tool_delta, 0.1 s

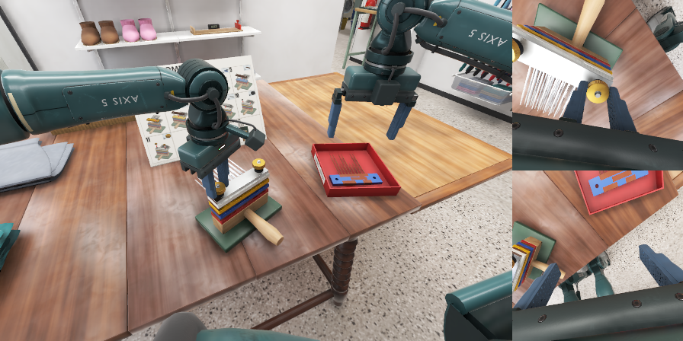R 214 246 406, 0 100 0, 100 0 -6, 110. L -79 334 336, 0 100 0, -54 0 -84, 28. Base. Camera 489, 0 65 76, 100 0 0

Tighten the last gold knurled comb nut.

R500500500 L500500500500500501472 B500500500
